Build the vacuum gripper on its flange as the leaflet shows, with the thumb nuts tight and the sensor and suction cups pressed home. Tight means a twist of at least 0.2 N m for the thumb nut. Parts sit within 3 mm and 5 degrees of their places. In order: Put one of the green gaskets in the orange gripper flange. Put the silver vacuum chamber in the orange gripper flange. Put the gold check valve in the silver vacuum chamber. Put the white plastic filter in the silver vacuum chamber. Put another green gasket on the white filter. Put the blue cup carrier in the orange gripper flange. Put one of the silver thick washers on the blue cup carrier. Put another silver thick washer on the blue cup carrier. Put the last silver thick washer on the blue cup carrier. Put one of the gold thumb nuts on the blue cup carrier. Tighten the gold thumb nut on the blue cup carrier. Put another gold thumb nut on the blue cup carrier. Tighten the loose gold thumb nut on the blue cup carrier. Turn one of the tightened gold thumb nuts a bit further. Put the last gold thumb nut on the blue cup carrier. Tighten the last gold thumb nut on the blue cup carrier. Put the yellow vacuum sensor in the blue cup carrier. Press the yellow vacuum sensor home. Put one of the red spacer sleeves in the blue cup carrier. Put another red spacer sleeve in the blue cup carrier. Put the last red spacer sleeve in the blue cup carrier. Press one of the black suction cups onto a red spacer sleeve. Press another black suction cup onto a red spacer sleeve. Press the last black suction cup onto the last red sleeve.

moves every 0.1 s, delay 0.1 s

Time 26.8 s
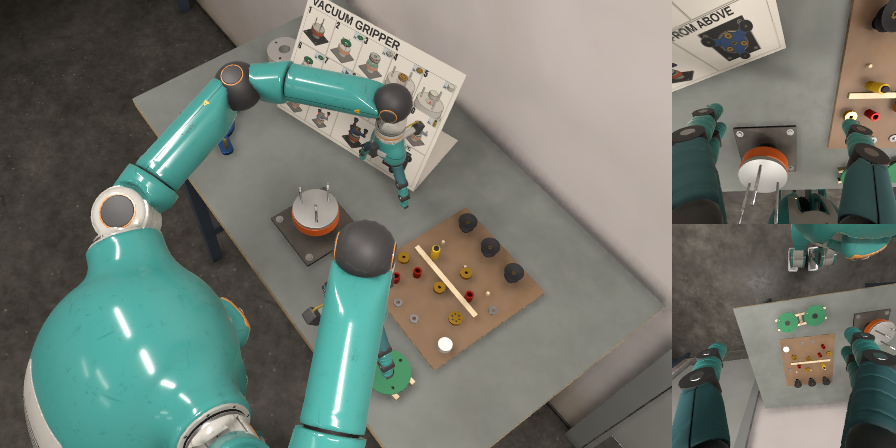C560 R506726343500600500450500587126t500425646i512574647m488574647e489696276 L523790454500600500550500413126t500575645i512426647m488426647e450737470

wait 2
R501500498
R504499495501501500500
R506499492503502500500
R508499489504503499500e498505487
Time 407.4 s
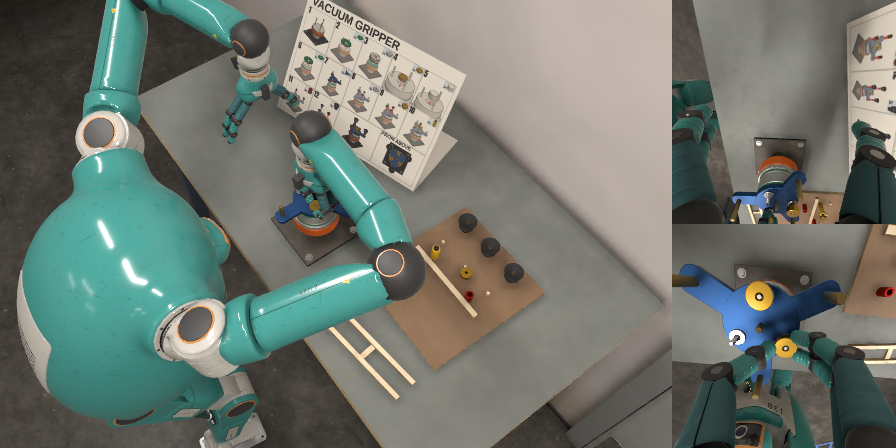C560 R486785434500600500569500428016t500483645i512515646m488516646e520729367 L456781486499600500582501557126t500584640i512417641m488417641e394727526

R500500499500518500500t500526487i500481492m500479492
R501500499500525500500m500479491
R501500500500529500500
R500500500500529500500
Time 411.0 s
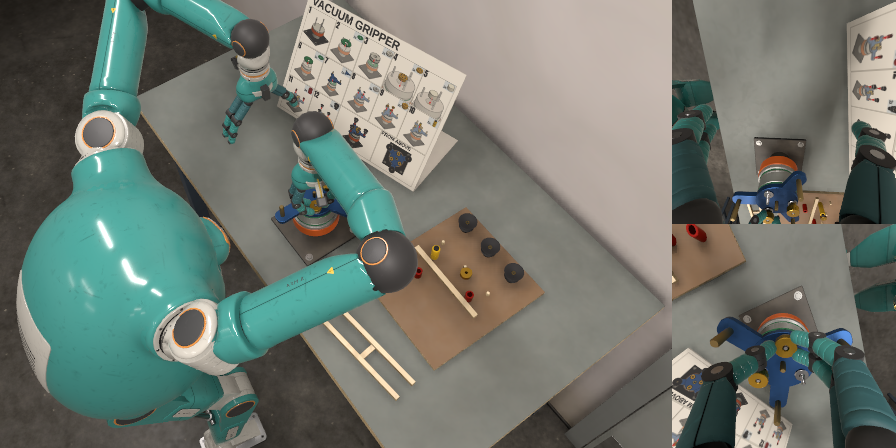C560 R487785434500600500403500475015t500483645i512515646m488516646e516717365 L456781486499600500582501557126t500584640i512417641m488417641e393726526

R500499501500511500500
R500499500500516500500
R500499500500519500500
R500499500500520500500
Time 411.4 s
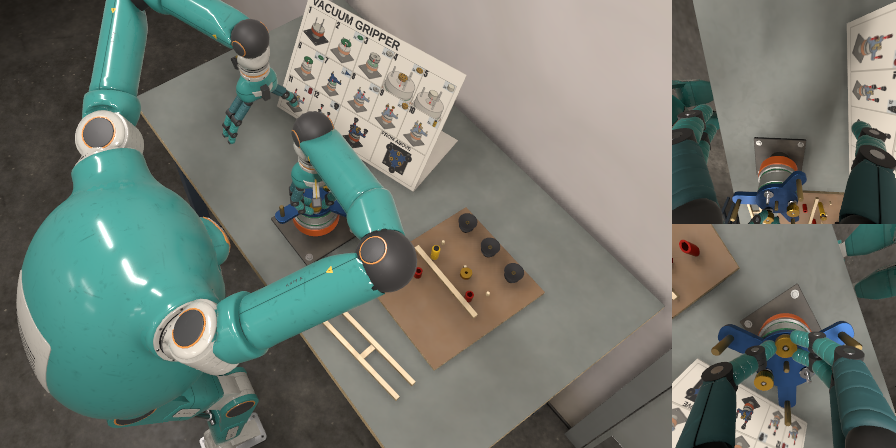C560 R487785434500600500400500492015t500483645i512515646m488516646e515716365 L456781486499600500582501557126t500584640i512417641m488417641e393726526

R500499500500520500500e495491499
R500499500500517500500
R500499500500513500500
R500499501500508500500
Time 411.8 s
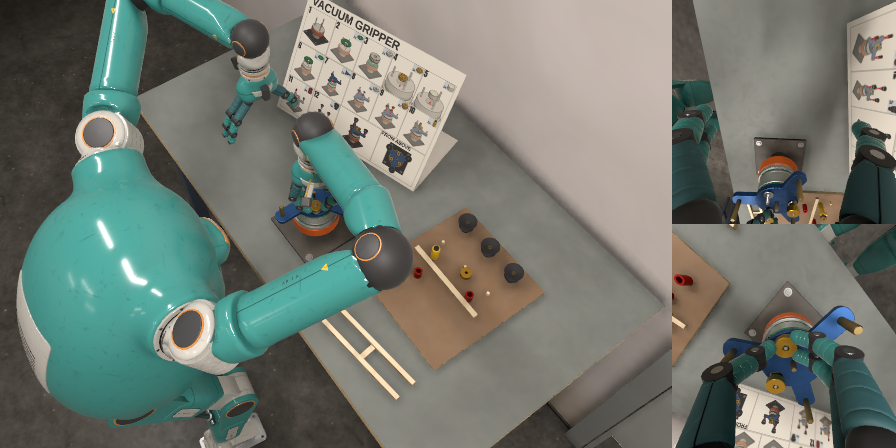C560 R487785433499600500402499517015t500483645i512515646m488516646e514714365 L456781486499600500582501557126t500584640i512417641m488417641e394726526

hold
hold
R500499501500506499500
R500499500500512499500
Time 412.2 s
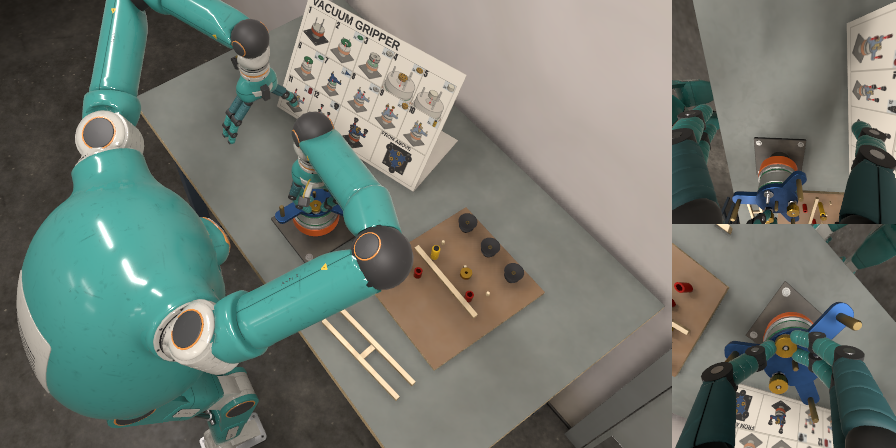C560 R487785433500600500403500523015t500483645i512515646m488516646e514713365 L456781486499600500582501557126t500584640i512417641m488417641e394726526

R500499500500516500500
R500499500500519500500
R500499500500518500500
R500499501500515500500
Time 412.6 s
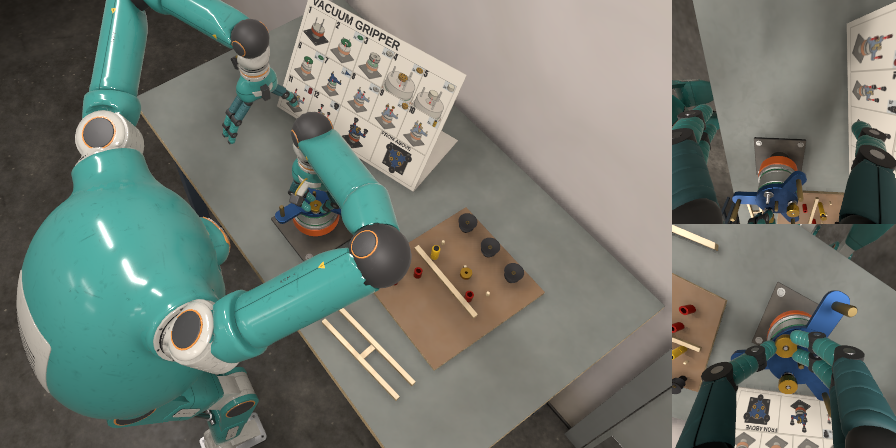C560 R487785433500600500411500545015t500483645i512515646m488516646e513712365 L456781486499600500582501557126t500584640i512417641m488417641e393726526

R500499501500509500500
hold
hold
R500499501500503500500
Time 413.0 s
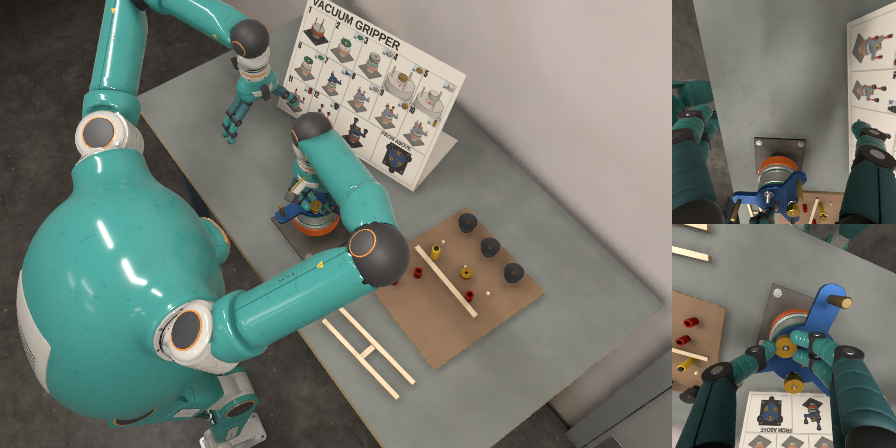C560 R487785433500600500416500554015t500483645i512515646m488516646e512711365 L456781486499600500582501557126t500584640i512417641m488417641e394726526

R500499501500505500500
R500499501500506500500
R500499501500506500500
hold
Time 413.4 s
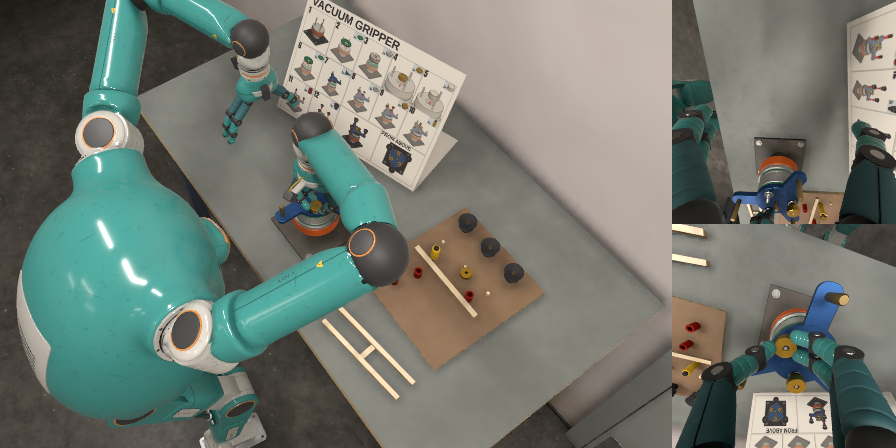C560 R487785433500600500419500559015t500483645i512515646m488516646e512711365 L456781486499600500582501557126t500584640i512417641m488417641e394726526

R500499501500502500500
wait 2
Rt500514494i500490496m500489496
Rt500501500i500499500m500499500
Rt500499500i500501500m500501500
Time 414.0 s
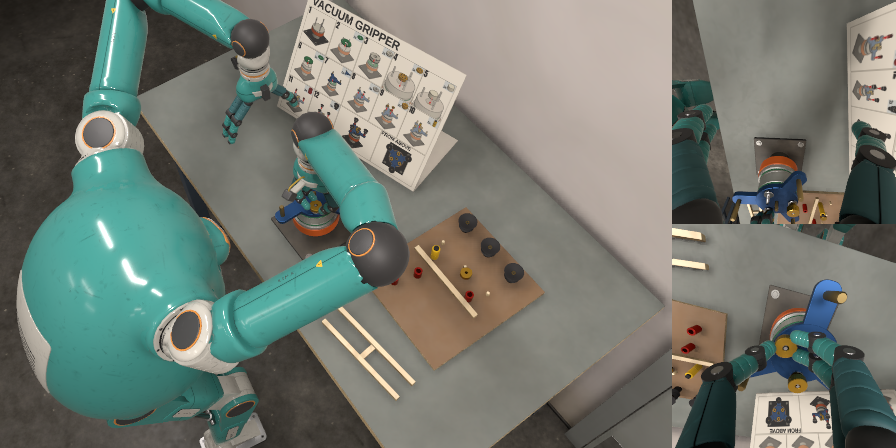C560 R487785433500600500421500561016t500483645i512515646m488516646e512711365 L456781486499600500582501557126t500584640i512417641m488417641e394726526

Rt500498500i500503500m500502500
Rt500497499i500503499m500503499
Rt500496500i500505500m500505500
Rt500496500i500506500
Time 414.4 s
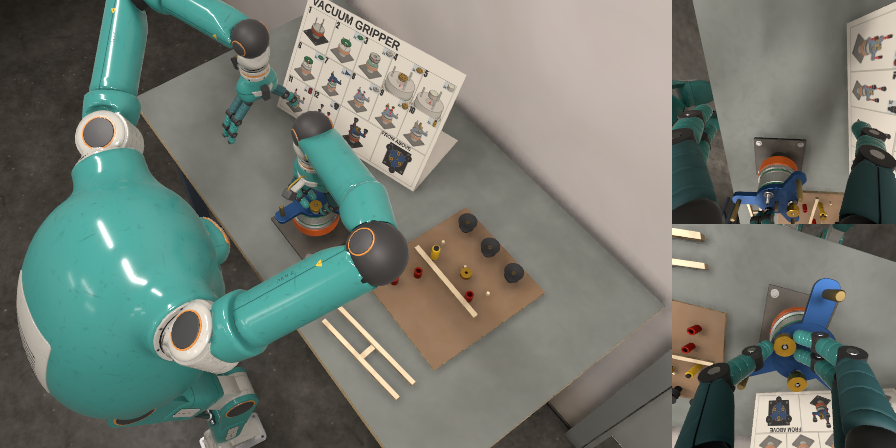C560 R487785433500600500421500561022t500479645i512519646m488519646e512710365 L456781486499600500582501557126t500584640i512417641m488417641e393726526

Ri500504500
R500499500i500502500
R500497500
R500495499
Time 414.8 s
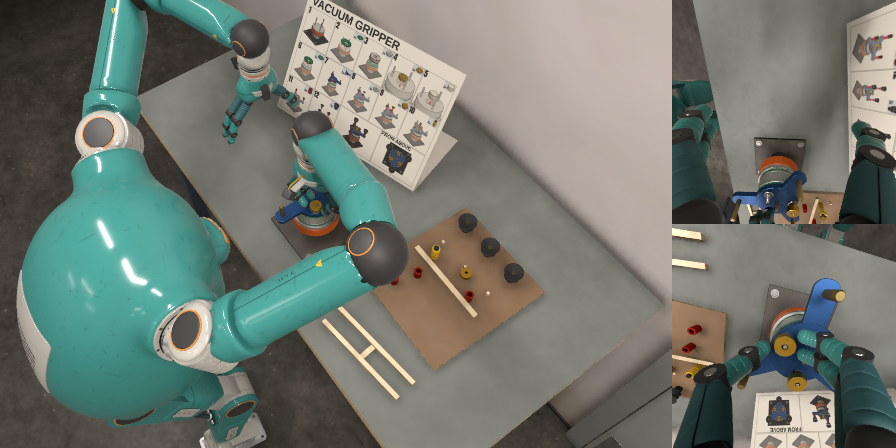C560 R487784433500600500421500561030t500476646i512523646m488522647e512710365 L456781486499600500582501557126t500584640i512417641m488417641e394726526

R500495499
R500497500500494500500
R500499500500483500500
R501500500500471500500
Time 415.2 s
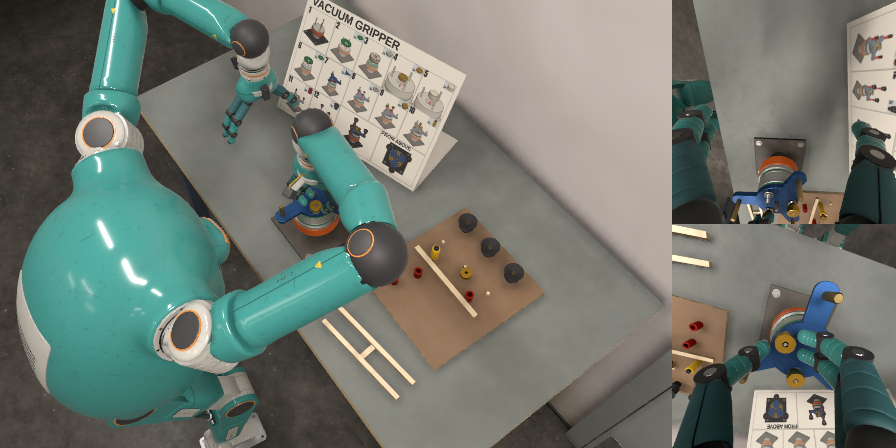C560 R487783433500600500417500556030t500476646i512523646m488522647e512710364 L456781486499600500582501557126t500584640i512417641m488417641e394726526

R501500500500461500500
R500500501500455500500e505509501
R500500501500453500500
R500500501500453500500
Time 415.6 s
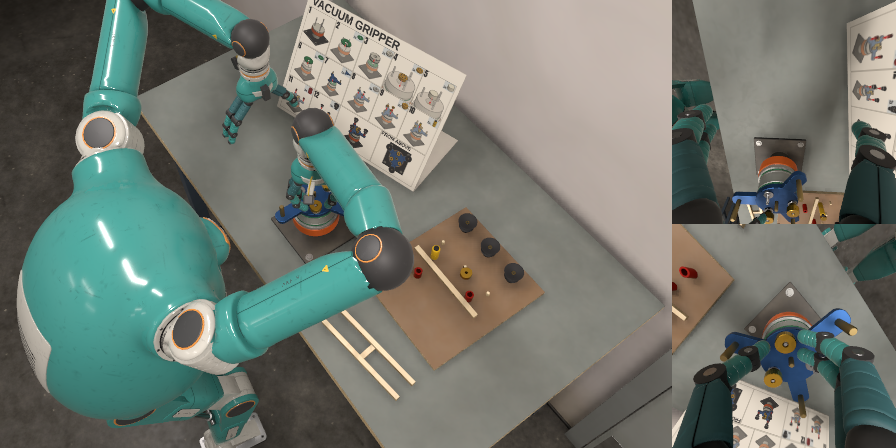C560 R487783434500600500400500500030t500476646i512523646m488522647e514714364 L456781486499600500582501557126t500584640i512417641m488417641e394727526

R500499501501453500500
R500500501500453500500
R500500500500454500500e504508502
R499500501500457500500
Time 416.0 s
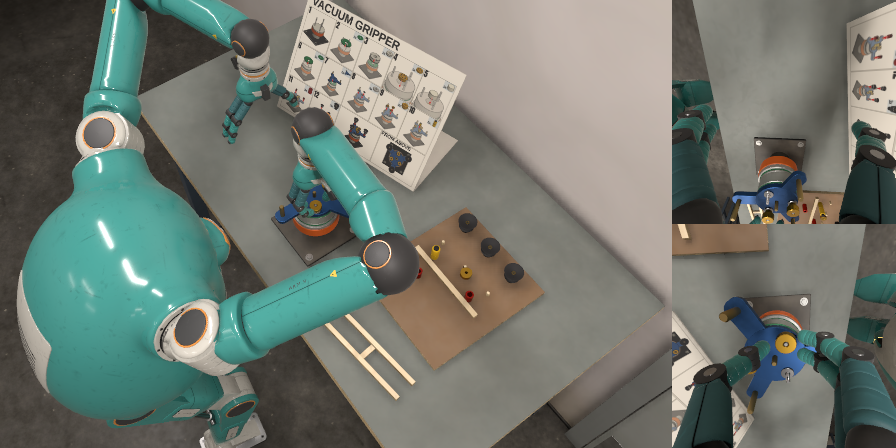C560 R487783434500600500423500436030t500476646i512523646m488522647e517719365 L456781486499600500582501557126t500584640i512417641m488417641e394727526

R499500500500464500500
R500503500500476500500
R500503500
R499505500500498500500
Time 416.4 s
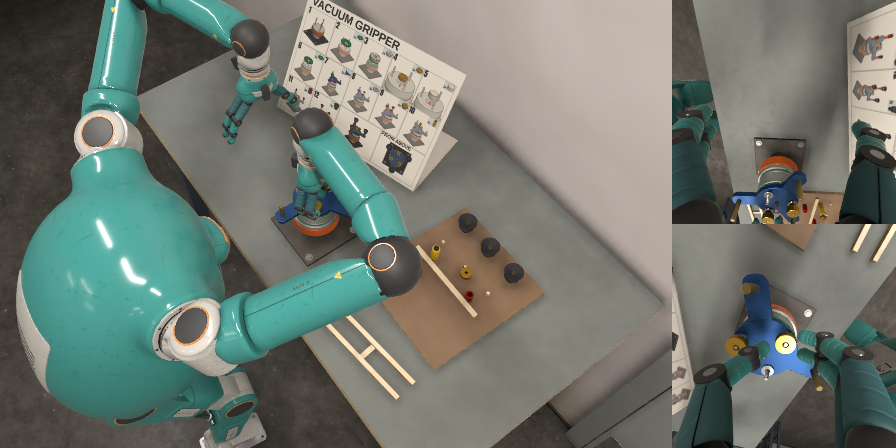C560 R487783434500600500459500409030t500476646i512523646m488522647e518722366 L456781486499600500582501557126t500584640i512417641m488417641e393726526

R500505500
R500503500
hold
hold
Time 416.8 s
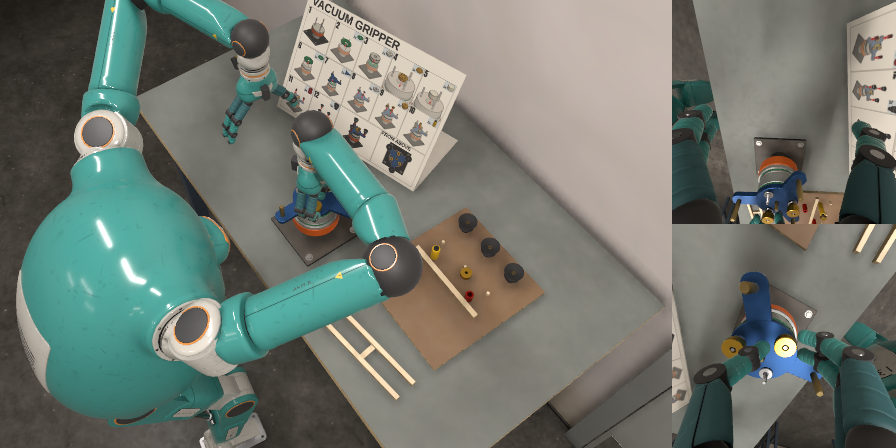C560 R486785434500600500460500409030t500476646i512523646m488522647e518723366 L456781486499600500582501557126t500584640i512417641m488417641e393726526

Rt500504500i500497500m500496500
Rt500505500i500496500m500495500
Rt500505500
Rt500505500i500496500m500495500
Rt500505500i500496500m500495500
Rt500500499m500499500
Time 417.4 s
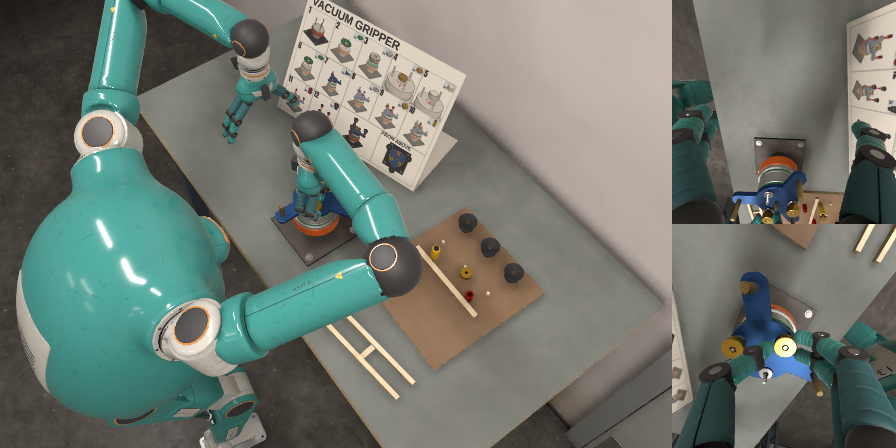C560 R486785434500600500459500409020t500481646i512518646m488518647e518723366 L456781486499600500582501557126t500584640i512417641m488417641e393726526

Rt500499499i500496500m500500499
Rt500507497i500497499m500494498
Rt500518493i500490496m500486495
Rt500526488i500484493m500480492
Rt500524489
Rt500524489
R500500500500501500500i500484493m500480492
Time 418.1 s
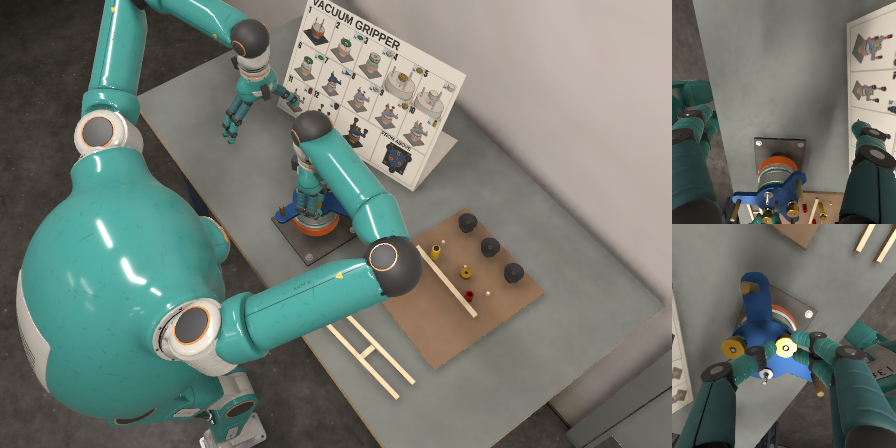C560 R487785434500600500459500409016t500483645i512516646m488516646e518723366 L456781486499600500582501557126t500584640i512417641m488417641e393726526

R500500500500507500500
R500500499500514500500t500524488i500483493m500479491
R500500499500521500500t500526487i500482492m500478490
R500500499500526500500
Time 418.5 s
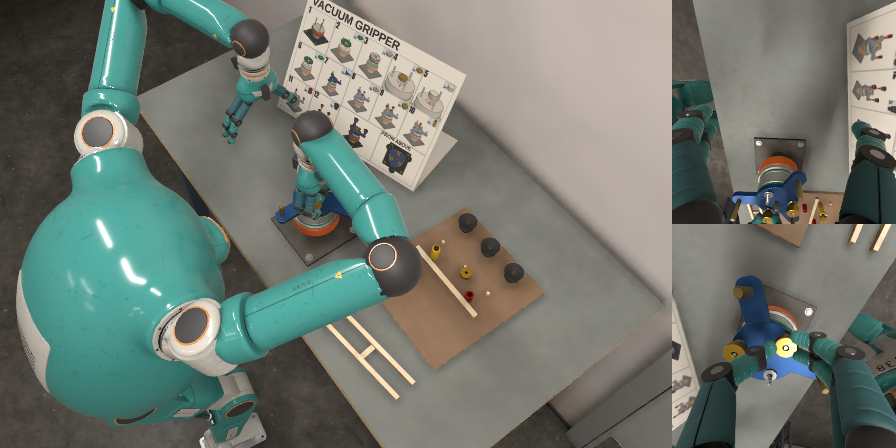C560 R487785434500600500450500413015t500483645i512515645m488517646e518723366 L456781486499600500582501557126t500584640i512417641m488417641e393726526

R500499500500528500500i500483493e496491499
R500499500500529500500
R499499500500529500500
R499499500500529500500
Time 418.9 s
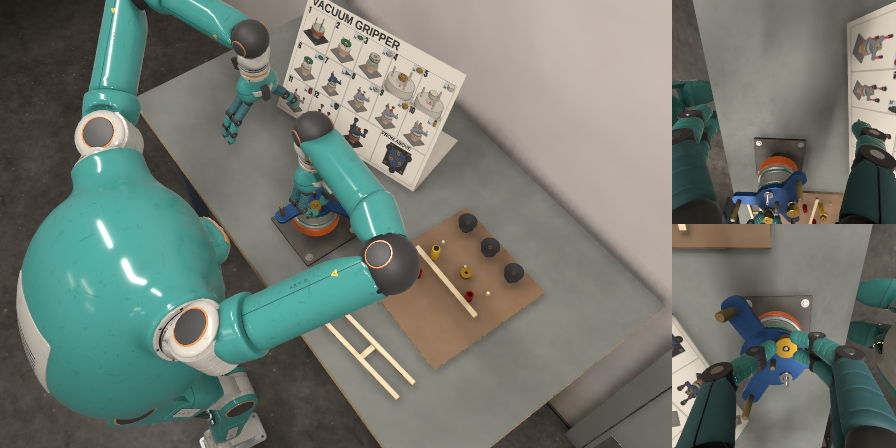C560 R487785434500600500417500444014t500484645i512513645m488517646e517720365 L456781486499600500582501557126t500584640i512417641m488417641e394726526

R499499501500529500500i500486494m500476490
R498499502500528500500
R498499503501524500500i500490495m500473488
R498499504501519500500
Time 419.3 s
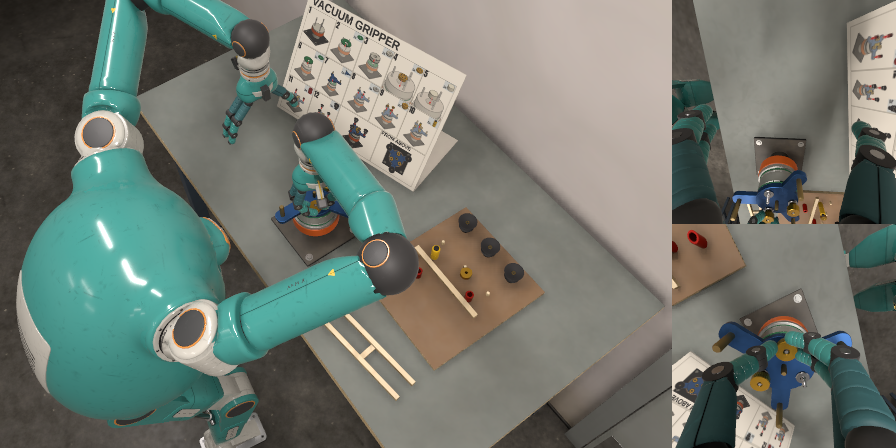C560 R487785432500600499402500481012t500485645i512509644m488519647e516717365 L456781485499600500582501557126t500584640i512417641m488417641e394726526

R499499505501511500500i500493496m500472488
R499499505
hold
hold
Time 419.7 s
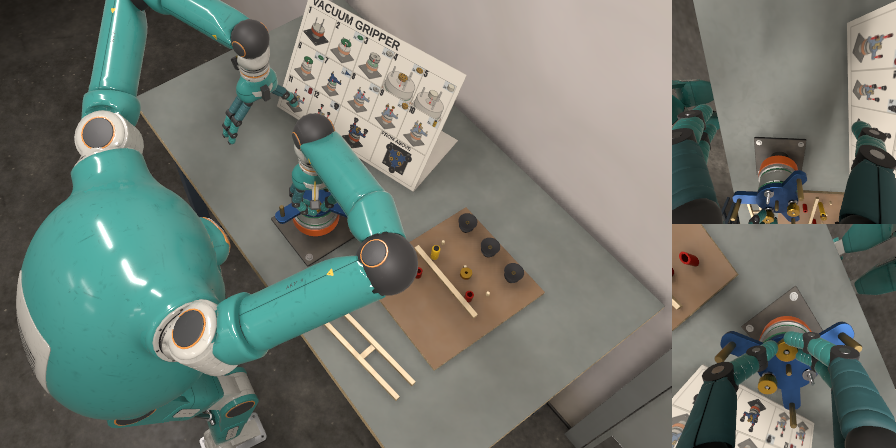C560 R487785432500600500400500494012t500484645i512508644m488520647e516717364 L456781486499600500582501557126t500584640i512417641m488417641e393726526

Rt500513495i500497499m500485495
Rt500499500i500500501m500499500
Rt500499500i500502500m500501500
Rt500498500i500503500m500502500
Rt500497500i500504500m500503500
Rt500495500i500509501m500504500
Rt500494500i500512501m500503499
Rt500496500i500513501m500500499
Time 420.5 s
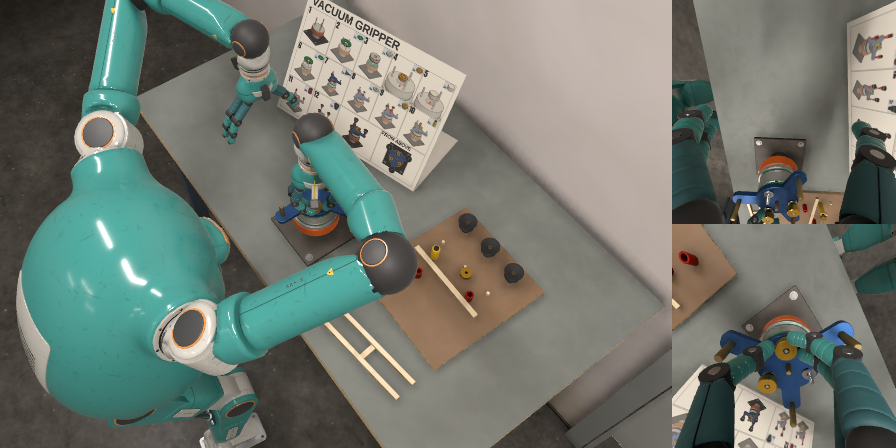C560 R487785433500600500400500495021t500480645i512513645m488523647e516716364 L456781486499600500582501557126t500584640i512417641m488417641e393726526

Ri500511501
Ri500504501
R500499499i500499501m500499500
R500497500
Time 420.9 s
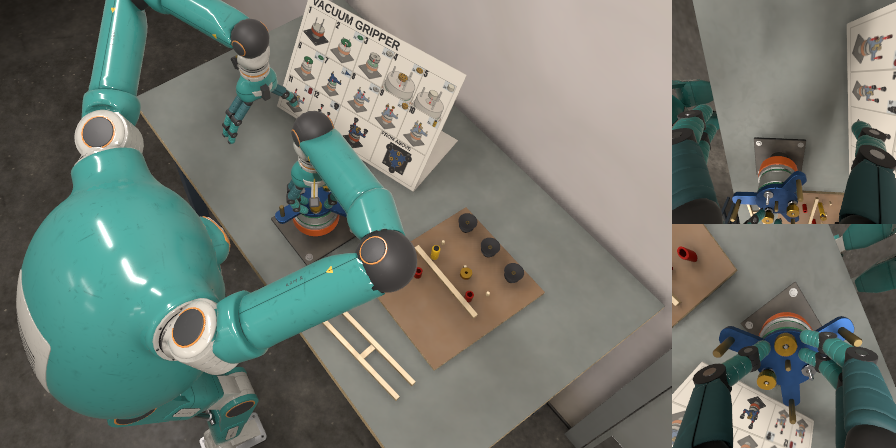C560 R487785434500600501400500494032t500476645i512526646m488524646e515716365 L456781486499600500582501557126t500584640i512417641m488417641e393726526

R500495500
R500495500
R500497500500495500500
R500499500500485500500e500500501
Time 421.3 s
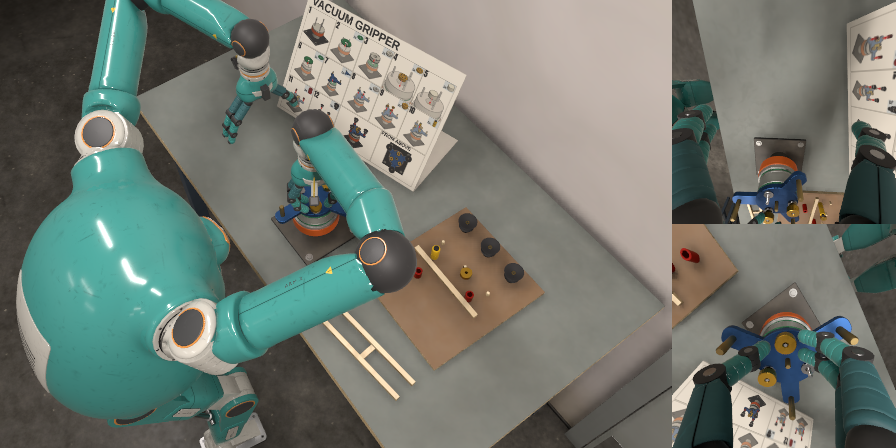C560 R487783434500600501400500494030t500476645i512523647m488523646e515716364 L456781486499600500582501557126t500584640i512417641m488417641e393726526

R500500501500474500500
R500500501500465500500
R500501500499460500500
R500500501500458500500
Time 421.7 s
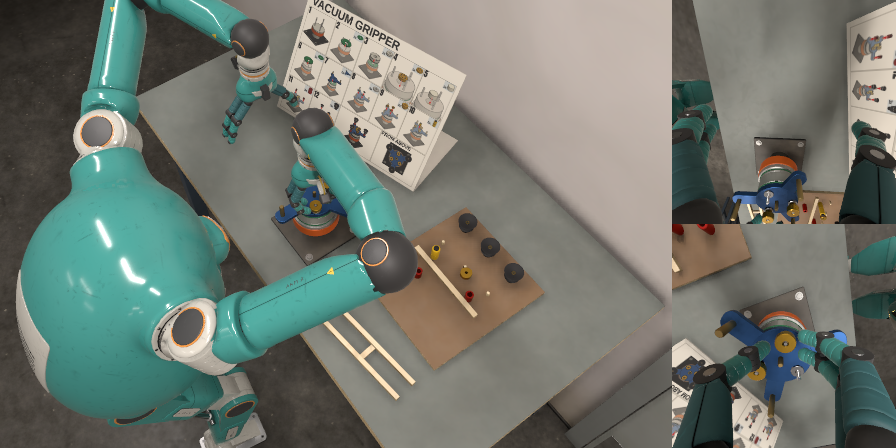C560 R487783434499600501406500467030t500476645i512523647m488523646e516718365 L456781486499600500582501557126t500584640i512417641m488417641e393726526

R499500501500461500500
R499500500500469500500
R500501500500479500500
R500504500500490500500
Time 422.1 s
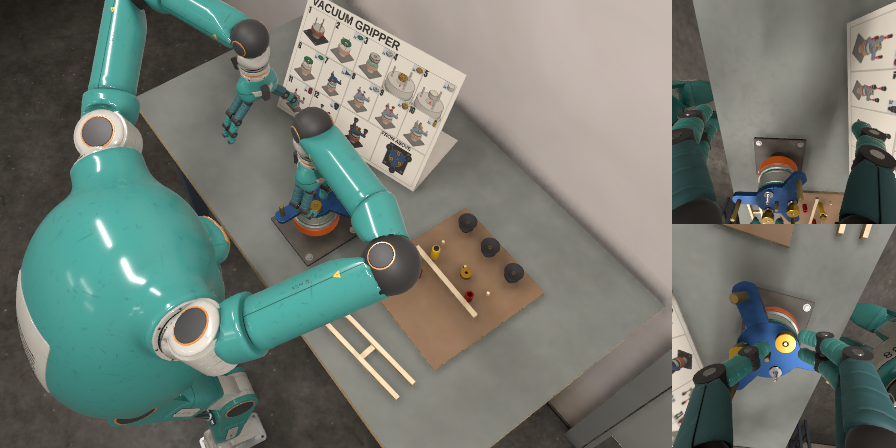C560 R487783434499600500439499421030t500476645i512523647m488523646e518722366 L456781486499600500582501557126t500584640i512417641m488417641e393726526

R500505500
R500504500e499498499
R500503500
hold
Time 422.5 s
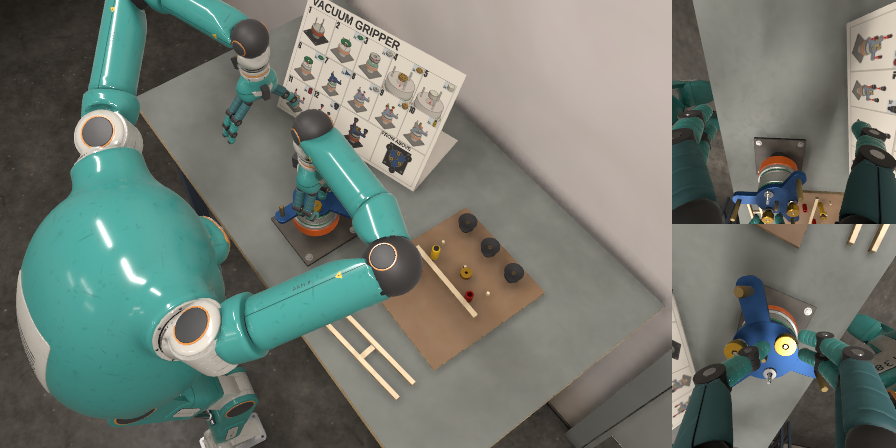C560 R486784434499600500451499413030t500476645i512523647m488523646e518722366 L456781486499600500582501557126t500584640i512417641m488417641e393726526

R500498500
hold
hold
hold
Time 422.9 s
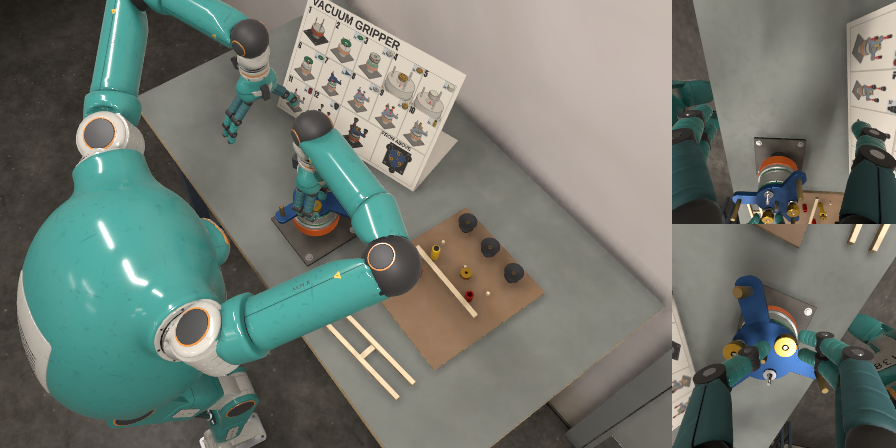C560 R487785434499600500450500413030t500476645i512523647m488523646e518722366 L456781486499600500582501557126t500584640i512417641m488417641e394727526

hold
R500501500
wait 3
Rt500504500i500495500m500495500
hold
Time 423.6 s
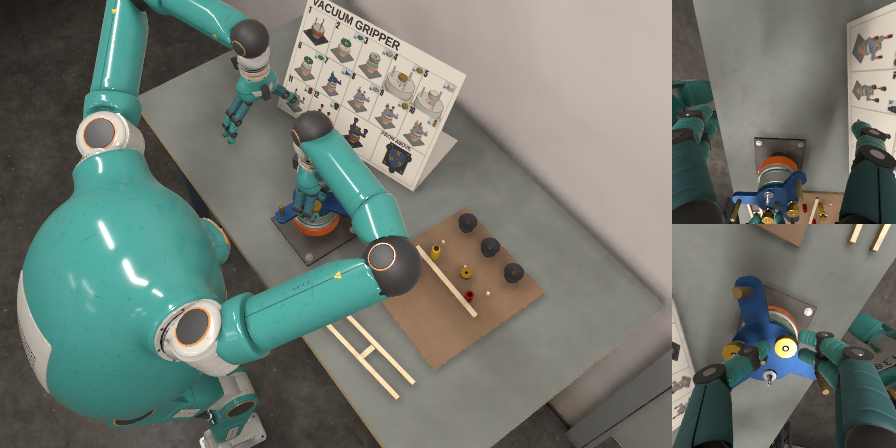C560 R487785434499600500450500413030t500476645i512523647m488523646e518722366 L456781486499600500582501557126t500584640i512417641m488417641e394727526

Ri500495500
Rt500504500i500495500m500495500
Rt500504500i500495500m500495500
Rt500501500i500495500m500500501
Rt500505498i500496498m500496498
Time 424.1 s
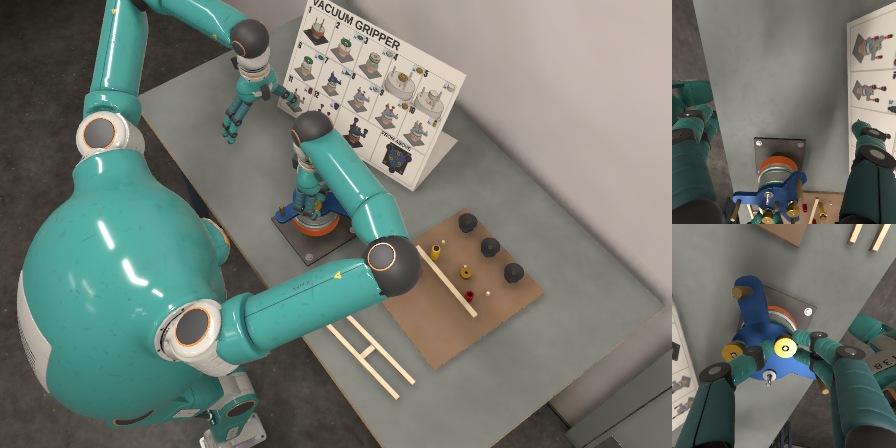C560 R487785434499600500450499413018t500482645i512516646m488517646e518722366 L456781486499600500582501557126t500584640i512417641m488417641e394727526

Rt500516493i500488495m500487495
Rt500526487i500480491m500479491
Rt500527486i500479490m500478490
Rt500527486i500478490
Rm500478490
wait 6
R500499500
hold
hold
R500499500500504500500
R500499500500509500500
R500499500501511500500
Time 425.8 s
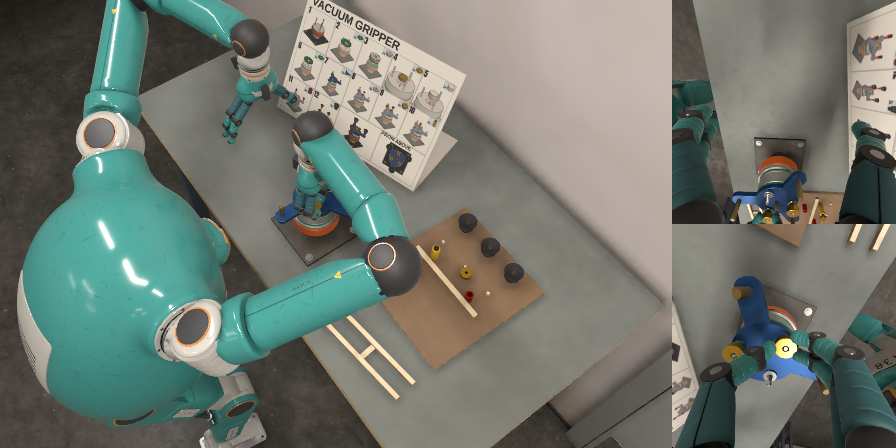C560 R487785434499600500448499414015t500483644i512515646m488516646e518722366 L456781486499600500582501557126t500584640i512417641m488417641e394727526

R499499500501510500500
R499499500500506500500
hold
hold
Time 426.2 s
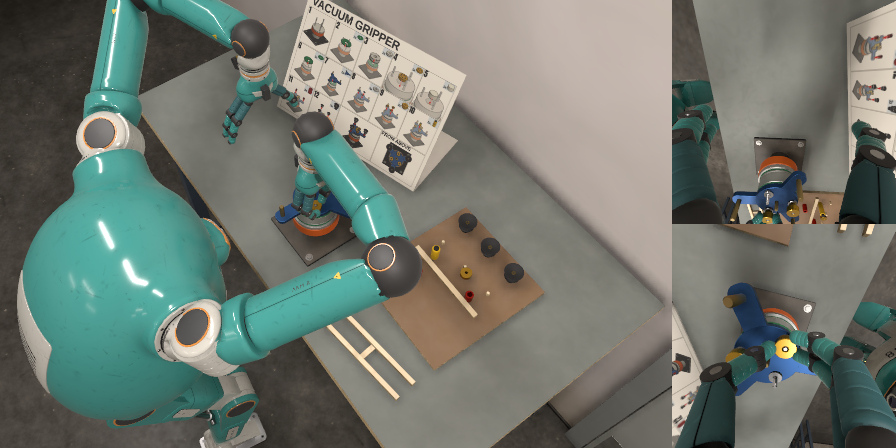C560 R487785434499600500438500422015t500483644i512514646m488516646e518722365 L456781486499600500582501557126t500584640i512417641m488417641e394727526

R500499501500517499500
R500499500500531499500i500481491
R499499501500523500500
R499499501
